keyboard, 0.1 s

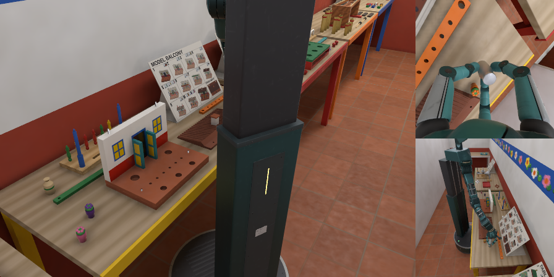R 167 677 1593, 27 94 21, 90 -17 -40, 24, tips 0 -20 152, 19 11 152, -16 9 152. Base. Camera 774, 0 53 85, 100 0 0

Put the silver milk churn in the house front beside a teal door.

> a1 r7 x15
